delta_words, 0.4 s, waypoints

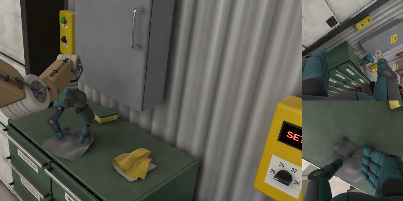R -247 603 1003, 7 99 -14, 100 -6 6, 62, tips 0 -45 180, 43 42 183, 14 42 183, -14 42 183, -43 42 183. L -847 534 1086, 89 3 46, 25 -87 -43, 156, tips 0 96 180, 43 -93 184, 14 -93 184, -14 -93 184, -43 -93 184. Camera 634, 4 40 92, 100 -9 0

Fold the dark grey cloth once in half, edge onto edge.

R right 1 down 3 tipaway 0 close 1t500500499i500500500m500500500r500500500l500500500 L near 1 tipaway 0t500500500i500501500m500501500r500501500l500501500
